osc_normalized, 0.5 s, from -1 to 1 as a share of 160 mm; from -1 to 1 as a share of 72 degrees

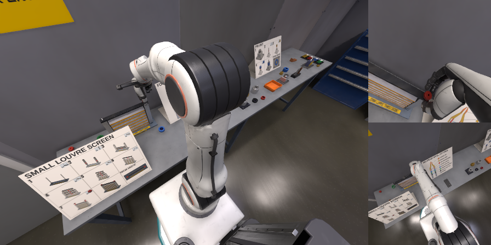R 636 -20 233, -1 -1 -100, 99 -10 0, 33, tips 21 39 176, 33 94 178, 9 94 177, -14 57 94, -30 55 85. Base. Head -34 52. Camera 4 114 778, 51 -34 -79, -56 -83 0

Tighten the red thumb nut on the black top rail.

[-0.009, -0.004, 0.005, 0.000, 0.003, 0.288, 0.50, 0.000, 0.000, 0.000, 0.000, 0.000, 0.000, 0.000, 0.000, 0.000, 0.000, 0.000, 0.000, 0.000, 0.000, 0.000, 0.000, 0.000, 0.000, 0.000, 0.000]
